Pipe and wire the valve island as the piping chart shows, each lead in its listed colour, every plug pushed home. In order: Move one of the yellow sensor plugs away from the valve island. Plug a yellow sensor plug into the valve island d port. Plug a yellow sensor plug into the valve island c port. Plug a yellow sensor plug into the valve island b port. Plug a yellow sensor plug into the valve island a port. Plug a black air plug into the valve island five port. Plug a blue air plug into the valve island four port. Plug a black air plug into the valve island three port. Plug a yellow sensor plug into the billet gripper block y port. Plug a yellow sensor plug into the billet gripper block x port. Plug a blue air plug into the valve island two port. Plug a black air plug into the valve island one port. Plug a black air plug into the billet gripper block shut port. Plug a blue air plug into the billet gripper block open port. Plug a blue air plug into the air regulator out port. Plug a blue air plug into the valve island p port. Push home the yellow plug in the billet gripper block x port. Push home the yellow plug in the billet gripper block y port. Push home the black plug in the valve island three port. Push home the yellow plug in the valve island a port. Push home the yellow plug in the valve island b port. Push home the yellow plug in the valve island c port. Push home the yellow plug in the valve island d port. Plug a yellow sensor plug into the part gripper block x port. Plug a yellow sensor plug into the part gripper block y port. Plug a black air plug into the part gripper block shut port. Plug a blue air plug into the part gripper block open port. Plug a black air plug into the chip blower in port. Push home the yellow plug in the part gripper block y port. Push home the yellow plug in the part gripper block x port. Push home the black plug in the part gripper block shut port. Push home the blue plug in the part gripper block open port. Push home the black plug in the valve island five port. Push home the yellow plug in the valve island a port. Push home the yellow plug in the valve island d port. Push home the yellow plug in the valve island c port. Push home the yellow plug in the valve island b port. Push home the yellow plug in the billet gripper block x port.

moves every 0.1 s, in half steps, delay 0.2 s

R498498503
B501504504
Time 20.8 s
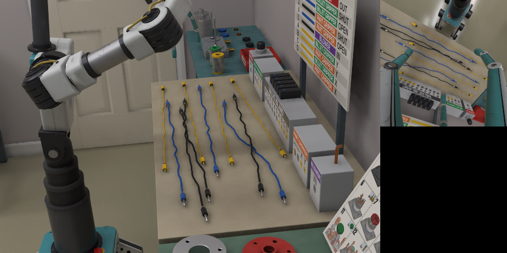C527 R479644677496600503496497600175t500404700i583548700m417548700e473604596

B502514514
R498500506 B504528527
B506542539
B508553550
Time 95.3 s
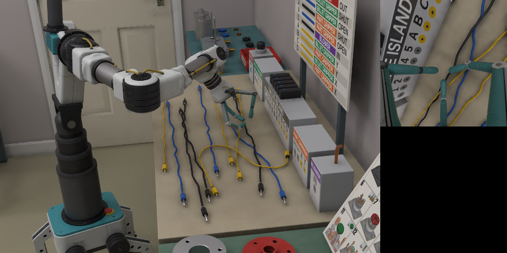C527 R542718669555583496417555499030t500479668i518510668m482510667e457646591

hold
R493490510
R487482520
R482470534
R478464540
R479466539
R482472534
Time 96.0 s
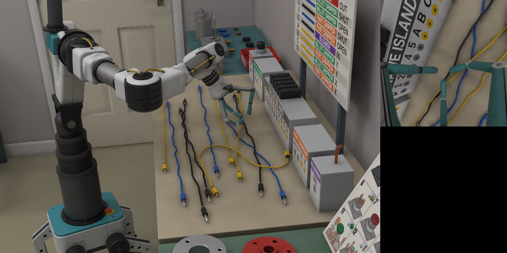C527 R541715673556583496417556499030t500478668i518510668m482510667e458646592

R487482523
hold
hold
R497496501
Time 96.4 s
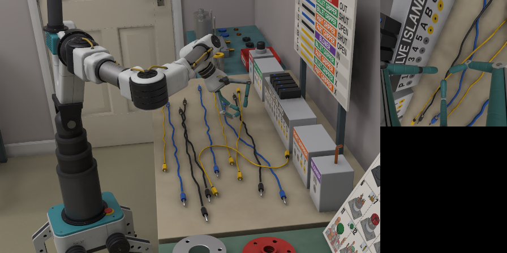C527 R538711678555583496417555499030t500478668i518510668m482510667e461646595

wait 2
R502490494
R506482484
R513468470
R517456456
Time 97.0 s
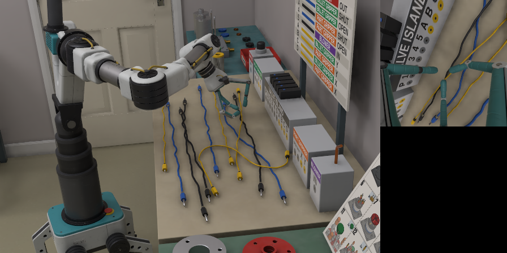C527 R538711678555583496417555499030t500478668i518510668m482510667e462646595

R525444442
R529438435
R527442441
R522452452
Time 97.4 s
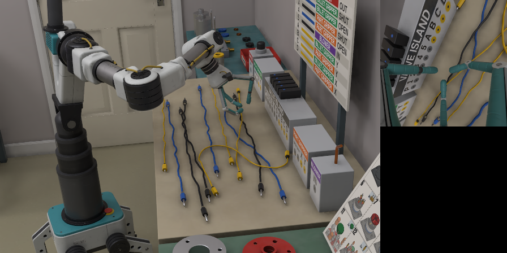C527 R541705671555583496417555499030t500478668i518510668m482510667e457645592

R513468470
R507478483
R502488494
hold
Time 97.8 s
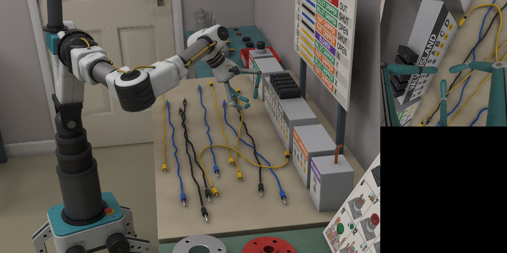C527 R546697662555583496417555499030t500478668i518510668m482510667e452643588

hold
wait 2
R492500512
R484504523
R474510545
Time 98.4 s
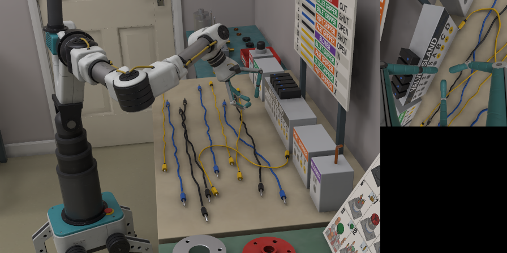C527 R546695661555583496417555499030t500478668i518510668m482510667e452643588

R468516563
R464520572
R464522572e538502526
R472516556e530498520
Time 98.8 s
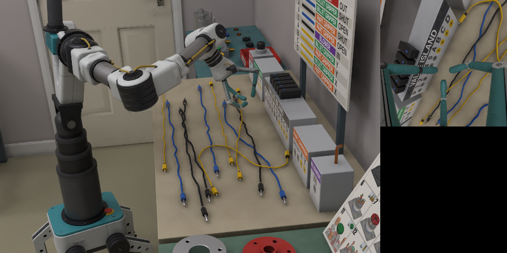C527 R543697667556583496417556499030t500478668i518510668m482510667e455644590

R479510539
hold
R493500507
hold
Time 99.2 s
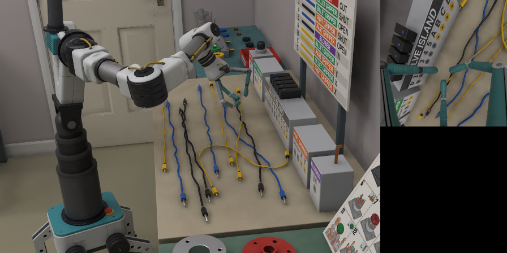C527 R539701677556583496417556499030t500478668i518510668m482510667e461644595

hold
hold
R498498489501500503500
R496500473
R496502445500500507500
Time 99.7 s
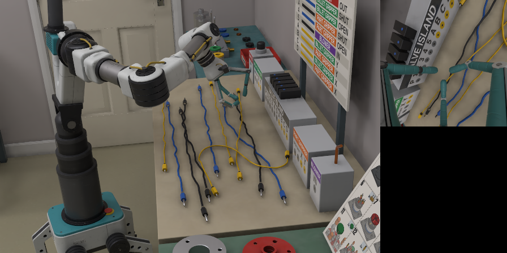C527 R538701678555583496417555499030t500478668i518510668m482510667e462644595

R494502419501500510500
R495504393500500514500
R494506376500500514500
R492506367499502516500
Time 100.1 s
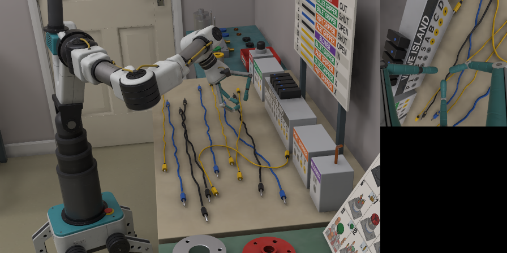C527 R537702668551586496414551499030t500478668i518510668m482510667e456644591

R492504365499502516500
R494504366501502517500
R494504366501500517500
R495504379500500514500e448506480
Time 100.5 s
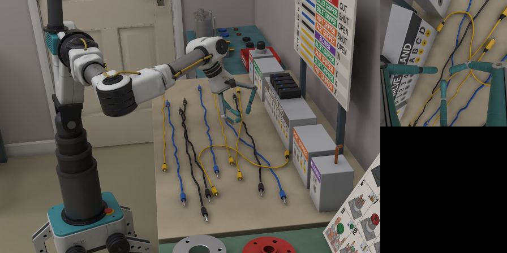C527 R536704645543590496410543499030t500478668i518510668m482510667e441644582

R494502395498500513500e458506487
R495500422499502509500
R495500446500502507500
R497498472
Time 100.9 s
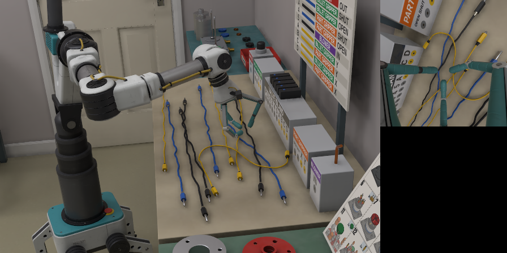C527 R535706624534594496406534500030t500478668i518510668m482510667e430644578

R496498488499500502500
hold
hold
hold
